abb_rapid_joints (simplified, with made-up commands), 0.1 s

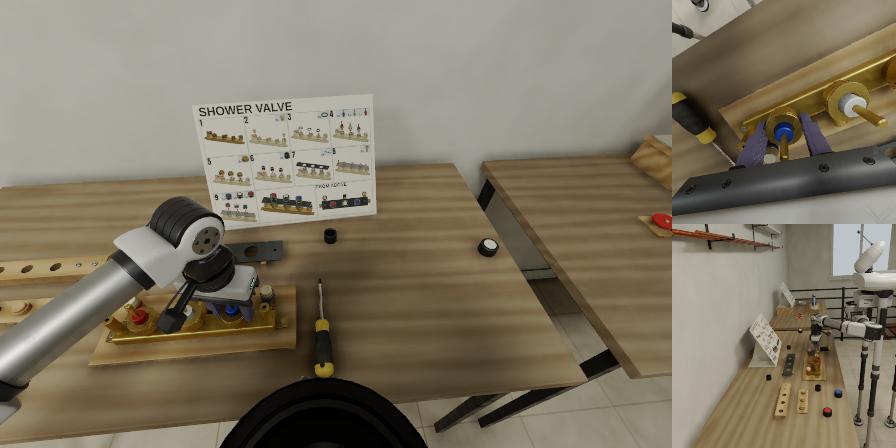R joints -99 93 83 140 82 93 152, 509 151 72, 0 0 -100, 22 98 0, 45. Torso joints 591. Base. Head -6 47. Camera 249 -8 563, 68 -7 -73, -10 -100 0
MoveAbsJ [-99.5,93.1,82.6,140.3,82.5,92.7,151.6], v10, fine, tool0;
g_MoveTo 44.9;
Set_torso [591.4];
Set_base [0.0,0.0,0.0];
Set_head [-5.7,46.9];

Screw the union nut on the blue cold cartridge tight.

g_MoveTo 67.9;
Set_base [0.0,0.1,0.0];
